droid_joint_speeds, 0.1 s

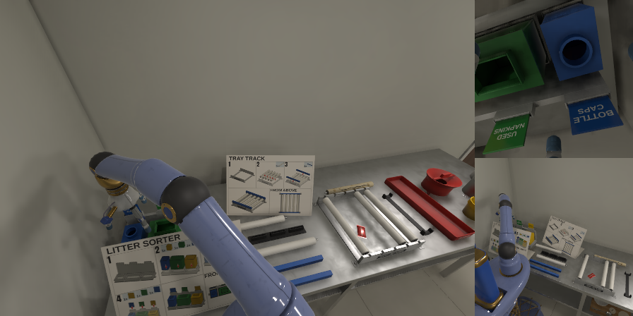R joints -34 53 15 53 -13 74 4, 528 396 220, 1 0 -100, 74 68 1, 142, tips 0 -80 148, 69 40 147, -68 39 147. Torso joints 589. Base. Camera 24 131 827, 77 -18 -61, -23 -97 0

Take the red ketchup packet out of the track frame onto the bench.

[0.00, 0.00, 0.00, 0.00, 0.00, 0.00, 0.00, 0.00, 0.000, 0.000, 0.000, 0.000, 0.000, 0.000, 0.000, 0.000, 0.000, 0.000, 0.000, 0.000, 0.00]
